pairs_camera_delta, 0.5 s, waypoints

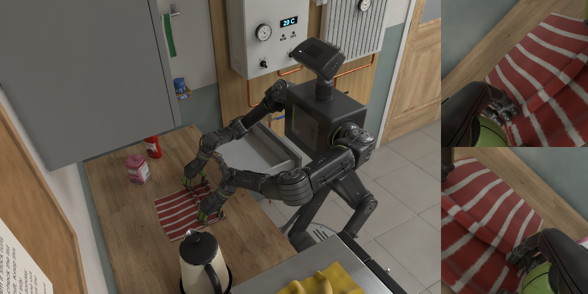R -105 173 1523, 9 78 62, -86 37 -35, 37, tips 15 21 124, 21 73 125, 5 72 125, -13 72 122, -27 74 109. L -38 280 1381, 8 78 62, 96 -23 17, 39, tips 16 -19 124, 21 -74 125, 4 -74 125, -13 -72 122, -28 -74 109. Base. Camera 2002, -9 -78 -62

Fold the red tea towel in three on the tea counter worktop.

R: position x=+0 y=+6 z=+5 rotation rx=+0.4 ry=+0.3 rz=-0.4 grip=-23 thumb thumb_x=+2 thumb_y=+22 thumb_z=-6 index index_x=+0 index_y=-10 index_z=-2 middle middle_x=+0 middle_y=-3 middle_z=-1 ring ring_x=+0 ring_y=-4 ring_z=+0 little little_x=+0 little_y=-3 little_z=+0 | L: position x=-1 y=+6 z=+3 rotation rx=+0.1 ry=+0.2 rz=-0.3 grip=-39 thumb thumb_x=+2 thumb_y=-34 thumb_z=-10 index index_x=+0 index_y=+16 index_z=-3 middle middle_x=+0 middle_y=+10 middle_z=-1 ring ring_x=+0 ring_y=+3 ring_z=+0 little little_x=+0 little_y=+5 little_z=+0
